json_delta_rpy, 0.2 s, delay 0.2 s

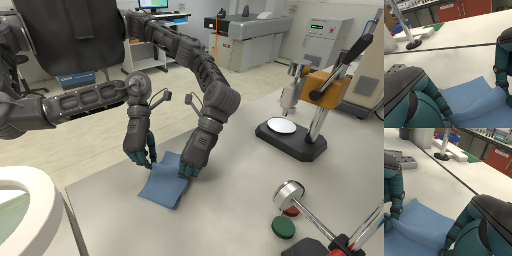R 587 -29 35, 24 16 -96, 55 -83 0, 0, tips 17 39 123, 17 53 124, 7 45 63, -10 43 56. L 670 22 35, -23 -16 -96, -55 83 0, 0, tips 17 -39 123, 16 -55 124, 6 -45 62, -11 -43 56. Camera 985 -206 450, -64 52 -57, 63 78 0

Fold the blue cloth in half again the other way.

{"right": {"position": {"x": 14.1, "y": -19.8, "z": 34.7}, "rotation": {"roll": -2.7, "pitch": -2.1, "yaw": 0.0}, "middle": {"middle_x": 0.0, "middle_y": 0.0, "middle_z": 1.0}, "ring": {"ring_x": 0.0, "ring_y": -1.0, "ring_z": 1.0}}, "left": {"position": {"x": 13.7, "y": -21.0, "z": 34.5}, "rotation": {"roll": -2.7, "pitch": -2.1, "yaw": 0.1}}}
